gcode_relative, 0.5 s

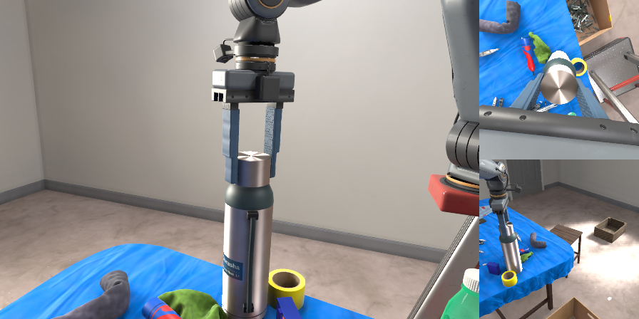R 509 380 271, 0 0 -100, -62 -78 0, 66. Camera 352 898 428, 32 -92 -24, -94 -33 4

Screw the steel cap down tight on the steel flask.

G91 G1 X-0.1 Y-0.6 Z-1.4 A-0.1 B-0.8 C-40.2 S56.0
